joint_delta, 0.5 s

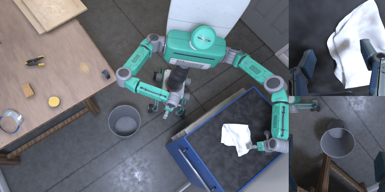R joints 101 28 93 104 -79 -96 -4, 463 -116 974, 0 0 -100, 98 -17 0, 114. L joints 127 30 30 52 -41 -84 10, 640 460 1027, 0 0 -100, 12 -99 0, 71. Torso joints 237. Base. Camera 828 -282 2225, -33 0 -95, -15 99 5

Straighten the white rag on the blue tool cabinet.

R500500500501500500500500 L495480459489537515695487 B500500500
